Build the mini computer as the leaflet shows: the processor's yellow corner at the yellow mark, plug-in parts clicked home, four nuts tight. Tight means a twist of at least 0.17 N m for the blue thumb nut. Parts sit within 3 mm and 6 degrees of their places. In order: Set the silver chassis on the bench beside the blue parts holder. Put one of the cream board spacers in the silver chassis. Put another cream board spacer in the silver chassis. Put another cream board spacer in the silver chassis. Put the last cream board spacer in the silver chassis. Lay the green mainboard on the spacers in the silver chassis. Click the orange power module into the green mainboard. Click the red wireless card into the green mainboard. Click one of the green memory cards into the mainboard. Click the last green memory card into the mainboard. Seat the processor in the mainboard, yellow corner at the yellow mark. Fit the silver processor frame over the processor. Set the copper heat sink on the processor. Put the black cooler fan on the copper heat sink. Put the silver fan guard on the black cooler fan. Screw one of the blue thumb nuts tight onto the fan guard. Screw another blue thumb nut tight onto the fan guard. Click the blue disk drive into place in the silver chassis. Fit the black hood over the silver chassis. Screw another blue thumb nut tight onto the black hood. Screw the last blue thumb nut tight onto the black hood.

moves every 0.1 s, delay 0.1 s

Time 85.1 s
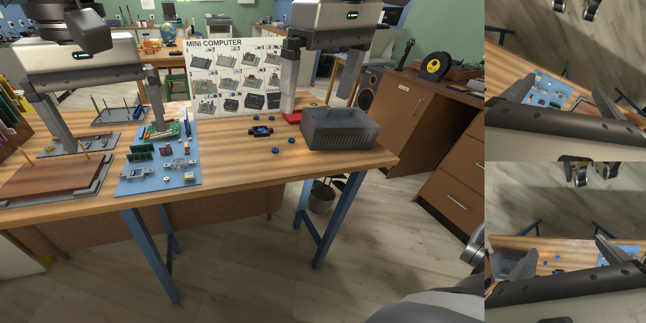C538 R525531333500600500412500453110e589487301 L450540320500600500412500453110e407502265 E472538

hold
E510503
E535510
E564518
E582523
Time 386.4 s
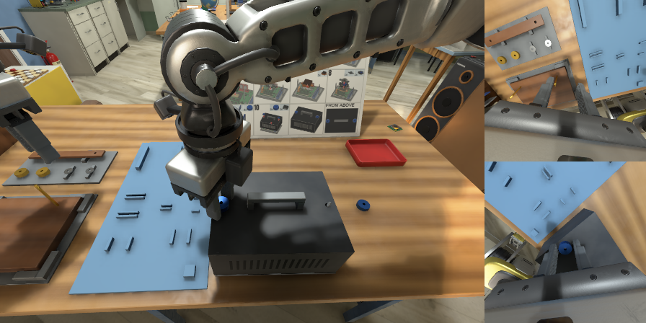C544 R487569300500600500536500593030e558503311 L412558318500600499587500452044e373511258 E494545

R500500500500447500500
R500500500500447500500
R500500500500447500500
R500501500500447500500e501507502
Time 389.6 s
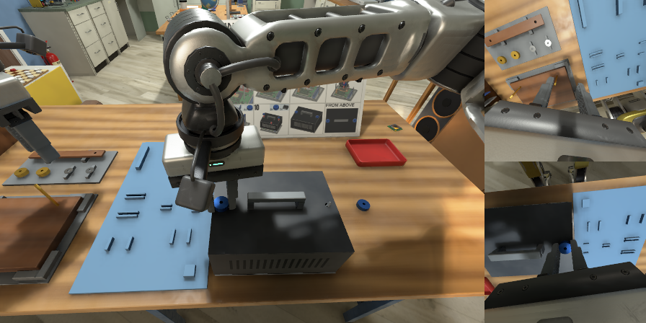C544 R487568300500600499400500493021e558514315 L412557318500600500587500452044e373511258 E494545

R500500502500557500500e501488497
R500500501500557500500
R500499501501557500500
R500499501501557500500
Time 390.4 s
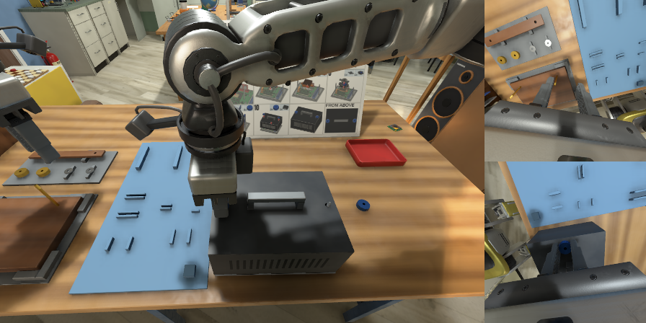C544 R487569300500600500503500600021e558505312 L412558318500600500587500452044e373511258 E494545

R500500501500557500500
R500500501500557500500e497485494
R500500500500557499500
R500500500500557499500
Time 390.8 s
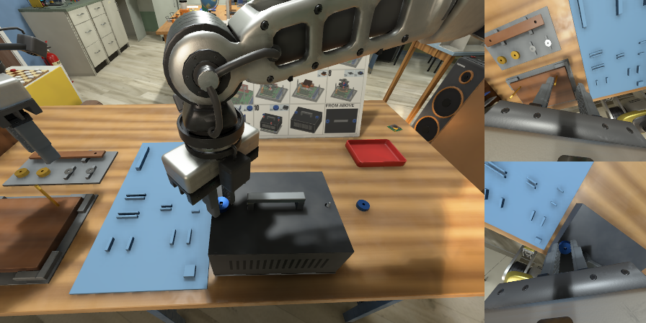C544 R487569300500600500576500565021e558500310 L412558318500600499587500452044e373511258 E494545

R500500500500557500500
R500500500500557500500
R500500500500556500500e495482490
R500500500500556499500
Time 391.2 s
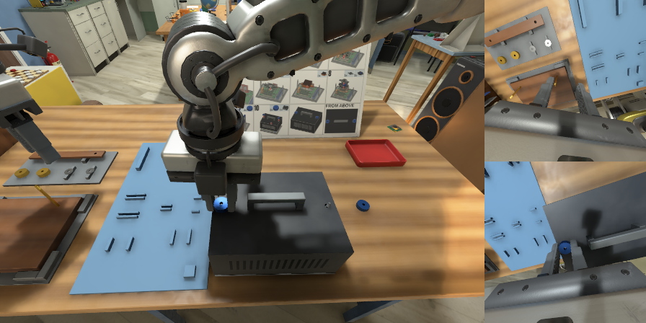C544 R488569300500600500599500486021e557494307 L412558318500600499587500452044e373512258 E494545

R500500500500553499500
R500499500500534500500
R500499500500513500500
hold
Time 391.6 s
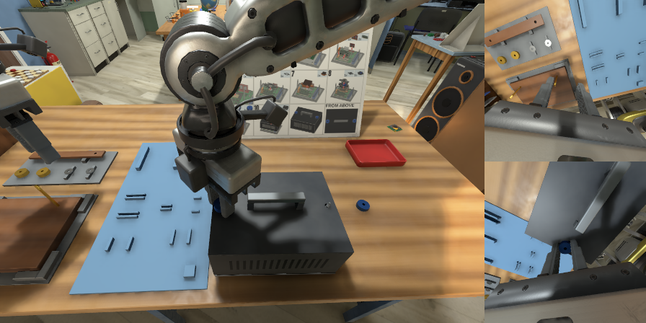C544 R488569300500600500567500426021e555488303 L412558318500600499587500452044e373512258 E494545

hold
hold
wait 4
R500498500500500500514
R500498500500500500509
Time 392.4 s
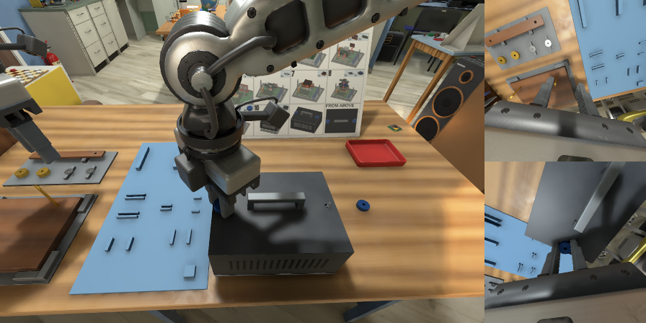C544 R488569300500600500566500425021e554487303 L412558318500600499587500452044e373511258 E494545

hold
hold
R500501500500488500500
R500501500500468500500
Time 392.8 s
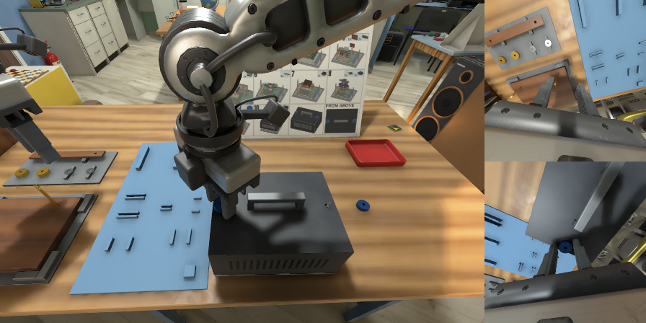C544 R488568300500600500567500426030e555487303 L412558318500600499587500452044e373512258 E494545

R500501500500453500500
R500500500500448500500
R500500500500447500500
R500500500500447500500
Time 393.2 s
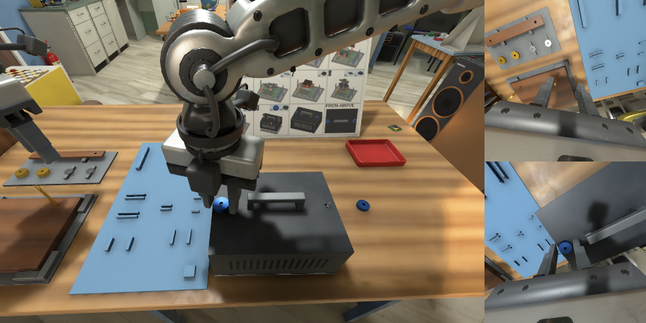C544 R488569300500600500599500484030e556493307 L412558318500600499587500452044e373512258 E494545

R500500500500447500500
R500500500500448500500
R500500501500448500500e501510504
R500500500500447500500
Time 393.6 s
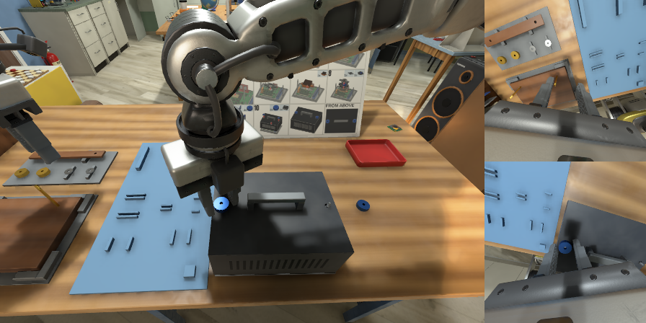C544 R488569300500600500582500558030e557499310 L412558318500600499587500452044e373511258 E494545

R500500500500447500500
R500501500500447500500
R500500500500447500500
R500500500500447500500
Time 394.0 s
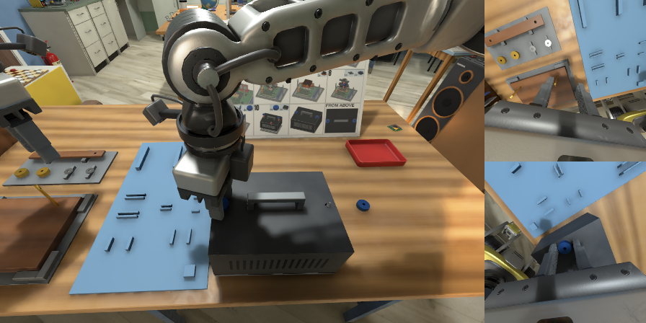C544 R487569300500600500517500599030e558504312 L412558318500600499587500452044e373511258 E494545

R500500500500448500500e501509503
R500500500500448500500
R500500500500447500500
R500500500500447500500
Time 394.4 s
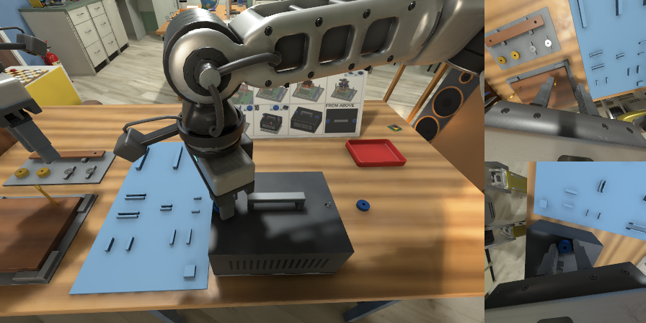C544 R487568300500600500443500582030e558509313 L412558318500600500587500452044e373511258 E494545

R500500500500447500500
R500500499500447500500e501507502
R500500500500448500500
R500500500500448500500
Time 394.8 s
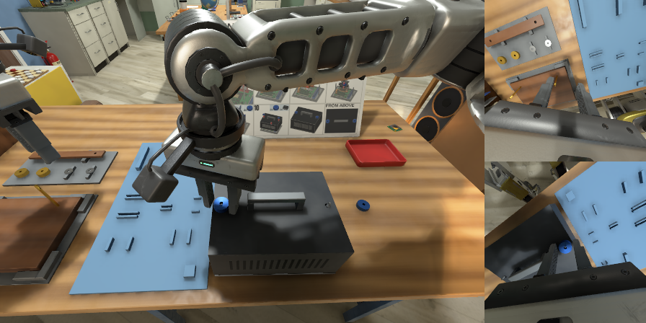C544 R487569300499600500402499519030e558513314 L412558318500600499587500452044e373512258 E494545

R500500500500447500500
R500500500500447500500
R500500500500447500500e499506501
R500500501500447500500
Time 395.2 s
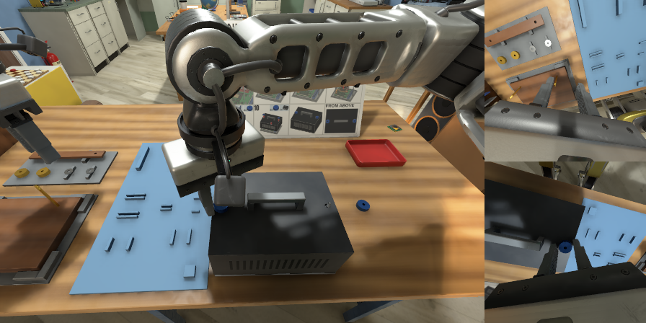C544 R487569300500600499417499445030e558517315 L412558318500600499587500452044e373512258 E494545

R500500500500448500500
R500500500500448500500
R500500500500459500500
R500500500500479500500
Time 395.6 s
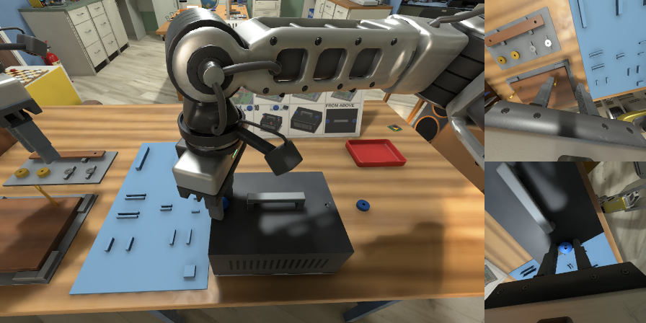C544 R488568300500600499478499403030e558520315 L412558318500600499587500452044e373512258 E494545

hold
hold
R500500500501500500470
hold
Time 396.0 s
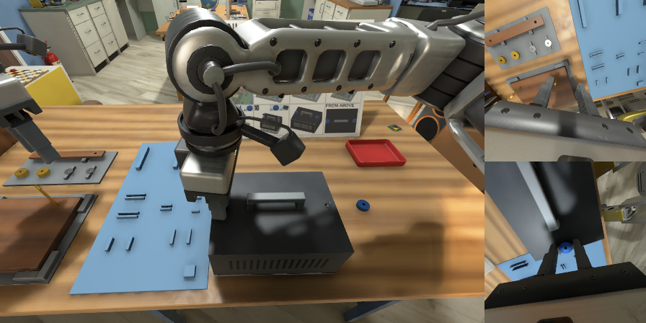C544 R488568300500600499488499401030e558521316 L412558318500600499587500452044e373511258 E494545

hold
hold
R500500500500513500500
R500500500500535500500e501493499
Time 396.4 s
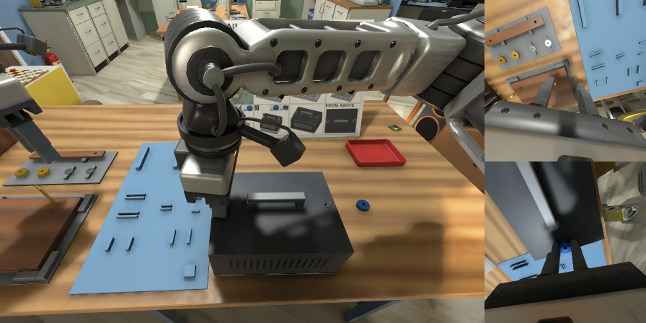C544 R488568300500600500487500401021e558521316 L412558318500600499587500452044e373511258 E494545

R500500500500551500500
R500500501499556500500
R500500501499557500500
R500500501500557500500e500490498
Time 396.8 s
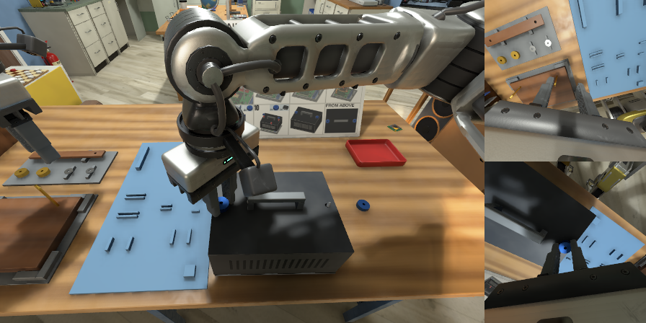C544 R488568300500600499424499435021e558518315 L412558318500600499587500452044e373511258 E494545

R500500501500557500500
R500500501500557500500
R500500500500557500500
R500500500500557500500e500488497
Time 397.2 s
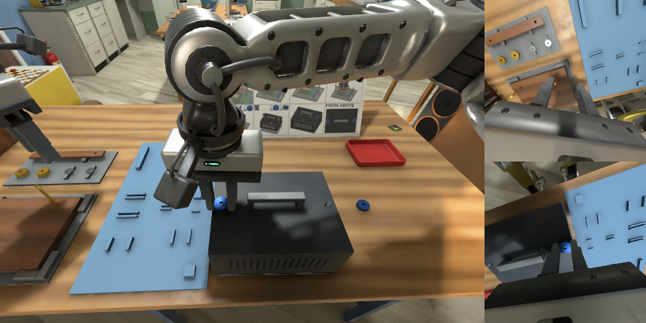C544 R487568300499600499401499513021e558514315 L412558318500600500587500452044e373511258 E494545

R500500500500557500500
R500500500500557500500
R500501501500557500500
R500501501500557499500
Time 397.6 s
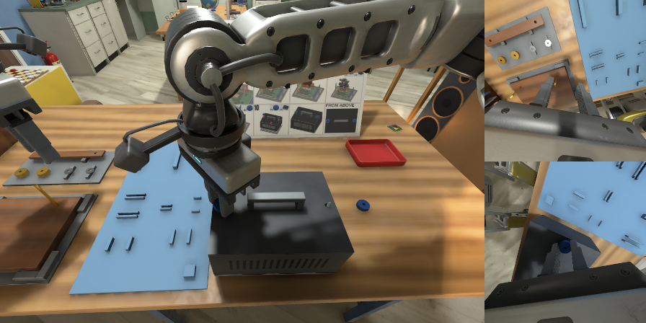C544 R487568300499600500444499583021e559510313 L412558318500600499587500452044e373511258 E494545

R500501501500557499500e498487496
R500501500500557500500
R500501500500557500500
R500501500500557500500
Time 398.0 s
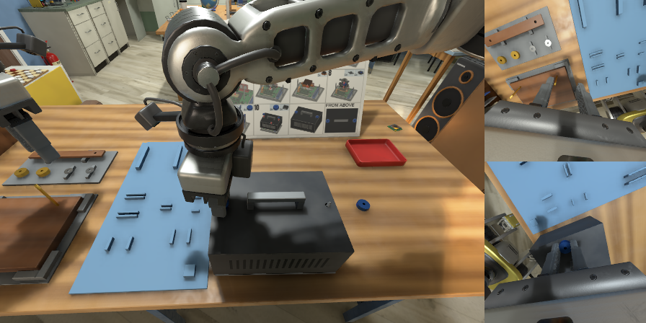C544 R487568300500600500524500597021e558505312 L412558318500600499587500452044e373511258 E494545

R500501500500557500500
R500501500500557500500e497485494
R500501500500557500500
R500501500500556500500
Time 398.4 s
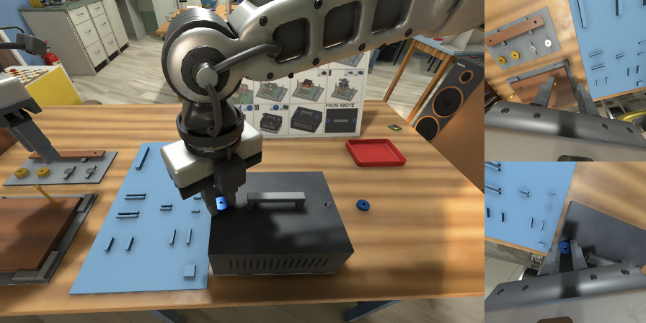C544 R487568300500600500588500547021e558500310 L412558318500600500587500452044e373511258 E494545

R500501500500556500500
R500501500500557500500
R500501500500557499500e495483491
R500501500500557499500
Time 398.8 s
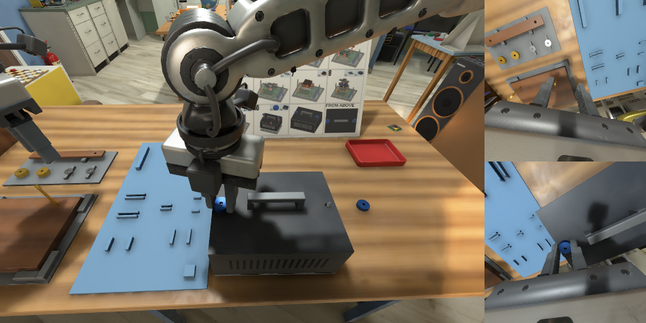C544 R488568300500600500594500466021e557494307 L412558318500600499587500452044e373511258 E494545

R500501500500544500500
R500501500500522500500
hold
hold
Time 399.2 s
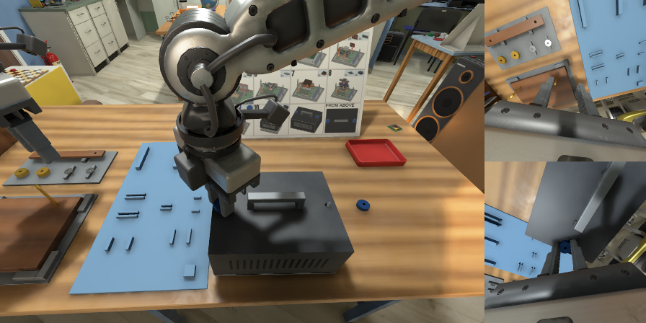C544 R488568300500600500566500425021e555488304 L412558318500600499587500452044e373511258 E494545

R500501500500500500514
R500501500500500500509
R499500500500496500500
R500499500500478500500
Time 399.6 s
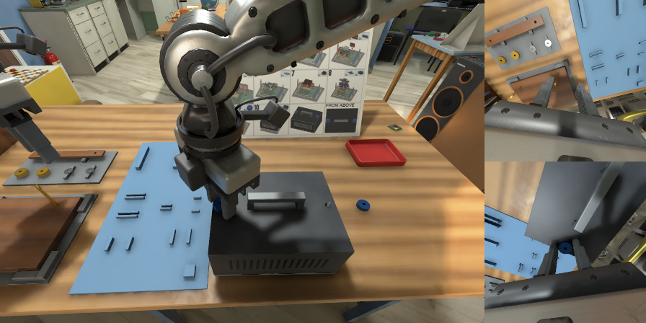C544 R488569300501600500566500424030e555488304 L412558318500600499587500452044e373511258 E494545

R500499500500458500500
R500500501500449500500
R500500501500447500500
R500500500500447500500
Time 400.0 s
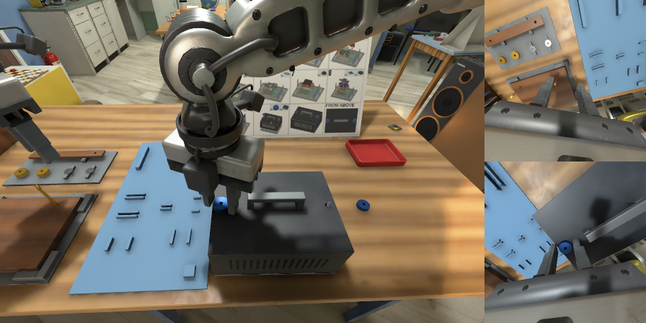C544 R487569300500600500597500474030e556493307 L412558318500600499587500452044e373511258 E494545

R500500499500447500500e502511506
R500500500500448500500
R500500500500448500500
R500500500500447500500
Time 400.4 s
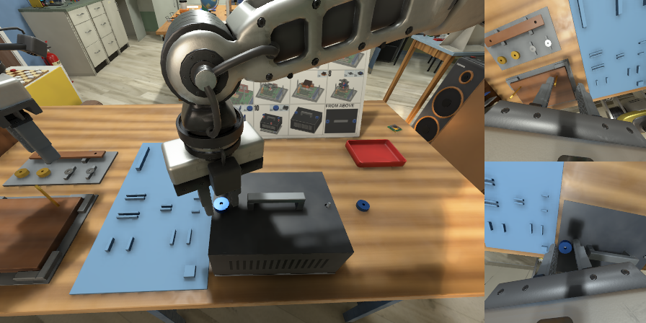C544 R487569300500600500587500550030e557499309 L412558318500600500587500452044e373512258 E494545

R500500500500447500500
R500500500500447500500
R500500500500447500500
R500500500500448500500e500507502
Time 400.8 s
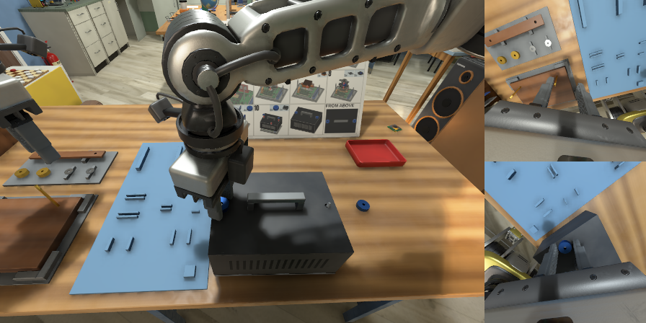C544 R487569300500600501526499596030e558504312 L412558318500600499587500452044e373512258 E494545

R500500500500448500500
R500500500500447500500
R500500500500447500500
R500500501500447500500
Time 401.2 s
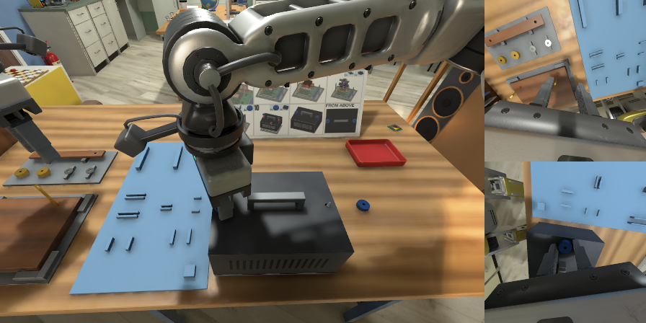C544 R487569300500600500451500587030e558508313 L412558318500600499587500452044e373511258 E494545

R500500500500447500500
R500500500500448500500
R500500500500448500500e501508502
R500500500500447500500
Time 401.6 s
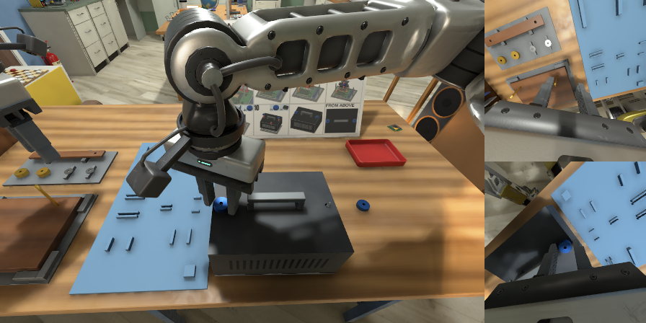C544 R487568300499600500404499528030e558513314 L412558318500600499587500452044e373511258 E494545

R500501500500447500500
R500501500500447500500
R500500500500447500500e499505501
R500500500500448499500
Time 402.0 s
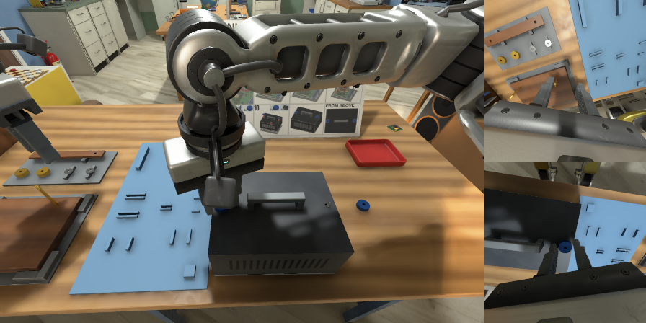C544 R487569300499600499412499453030e558517315 L412558318500600499587500452044e373511258 E494545

R500500500500448499500
R500500500500447500500
R500500500500450500500
R500501500500469500500
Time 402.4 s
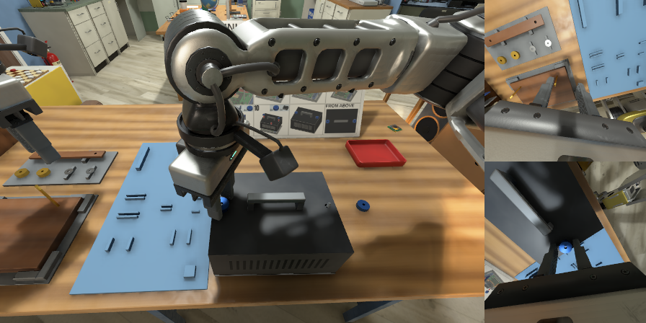C544 R488569300500600499470499405030e558520315 L412558318500600499587500452044e373512258 E494545

R500500500500489500500
hold
R500500500500500500470
hold
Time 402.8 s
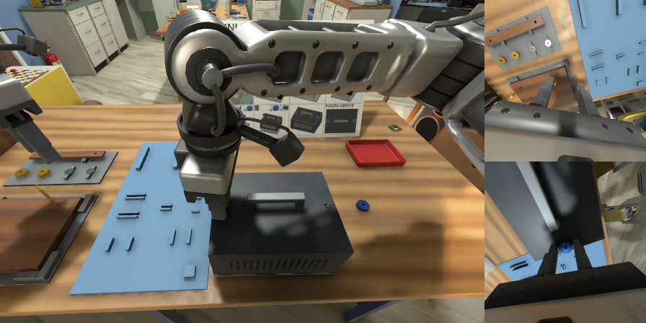C544 R488569300500600499488499401030e558521316 L412558318500600499587500452044e373512258 E494545

hold
hold
R500500500500504500500
R501500500500523500500
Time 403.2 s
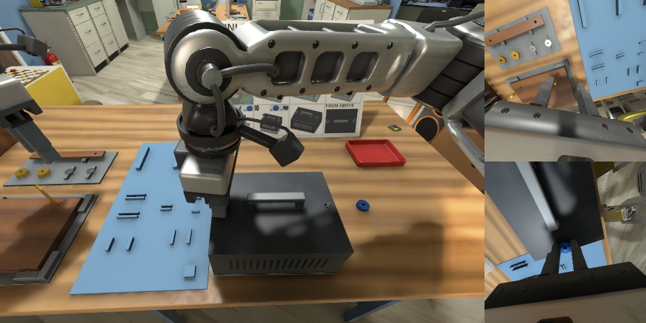C544 R488569300500600499488499401021e558521316 L412558318500600499587500452044e373512258 E494545

R501500500500544500500e502490498
R501500500500555500500
R501500500500557500500
R501500500500557500500
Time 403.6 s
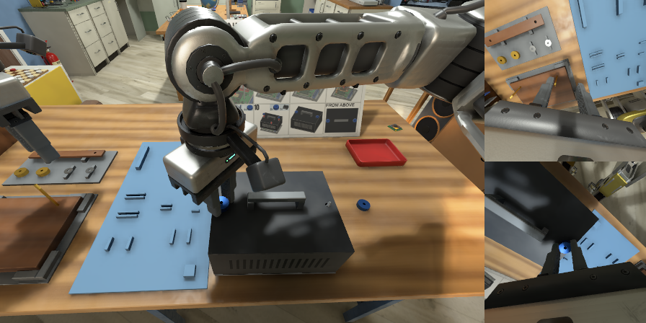C544 R488568300500600499431499428021e558518315 L412557318500600499587500452044e374511258 E494545

R501500500500557500500
R501500500500557500500
R500500500500557500500
R500500500500557500500e500489498
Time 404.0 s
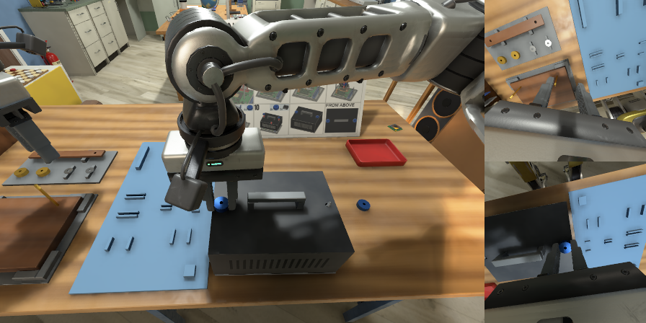C544 R487568300499600500400499503021e559515315 L412557318500600500587500452044e374511258 E494545

R500500500500557500500
R501500500500557500500
R501500500500556500500
R501500500500556500500e500487496
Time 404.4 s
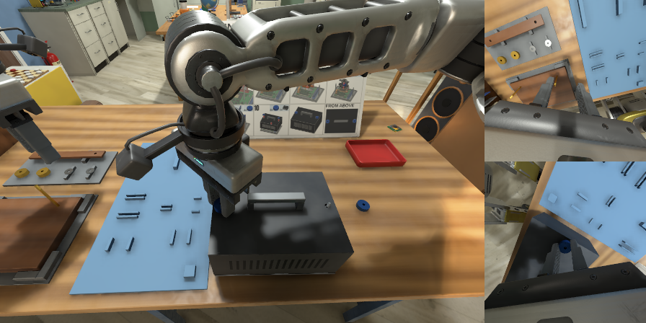C544 R487569300499600500435499576021e559511314 L412558318500600499587500452044e373512258 E494545

R501500500500557500500
R501500500500557500500
R501500500500557500500
R501500500500557500500
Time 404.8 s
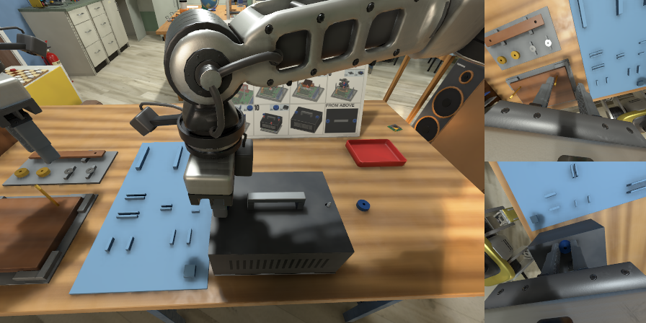C544 R487569300499600501513499599021e558506312 L412558318500600499587500452044e373511258 E494545

R501500500499557500500e498486495
R500500500499557500500
R500500500500557500500
R501500500500557499500
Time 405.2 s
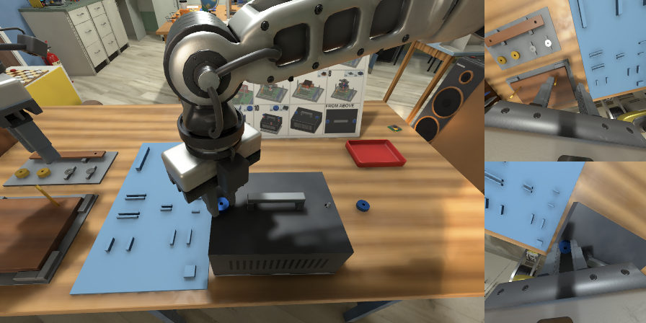C544 R487569300500600500582500557021e558501310 L412558318500600499587500452044e373512258 E494545

R501500500500556499500
R501500500500557500500
R501500500500557500500e496483491
R501500500500557499500
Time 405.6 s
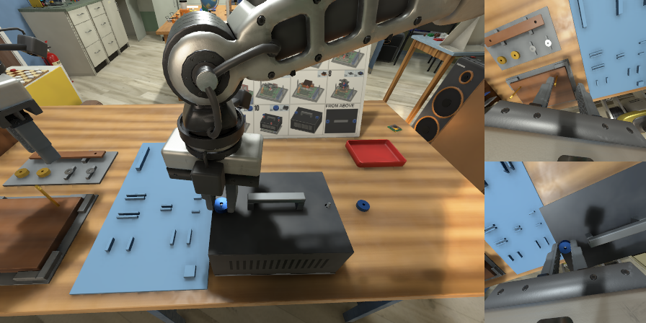C544 R488569300500600500597500477021e557496308 L412558318500600499587500452044e373512258 E494545

R501500500500554499500
R501500500500535500500
R501500500500514500500
hold
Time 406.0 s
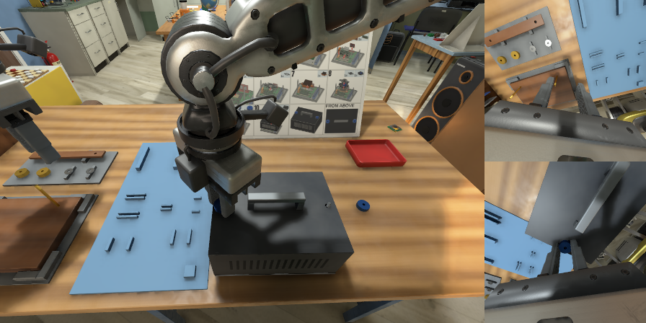C544 R488569300500600500568500426021e555489305 L412558318500600499587500452044e373512258 E494545

hold
R501500500500502500514
R501500500500502500509
hold
hold
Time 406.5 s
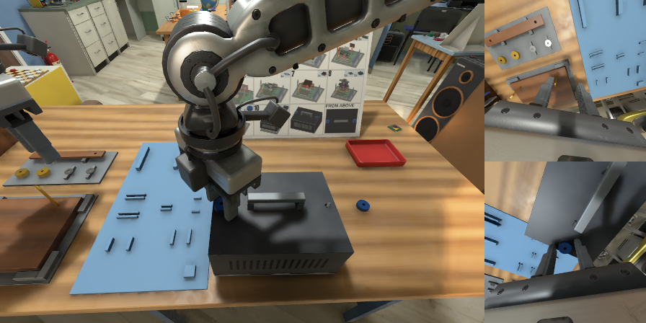C544 R488569300500600500566500425033e555489304 L412558318500600499587500452044e373512258 E494545

R499500500500488500500
R499500501500468500500
R500500501500453500500
R500500500500448500500
